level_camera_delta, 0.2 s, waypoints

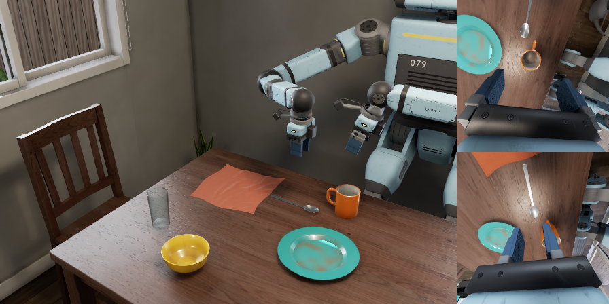R 213 720 1359, 0 100 0, 60 0 80, 35. L 382 664 1293, -25 96 15, 53 0 85, 94. Camera 939, -1 47 88, 100 3 0

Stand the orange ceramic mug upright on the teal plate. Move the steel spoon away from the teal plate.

R500518500 L500518500
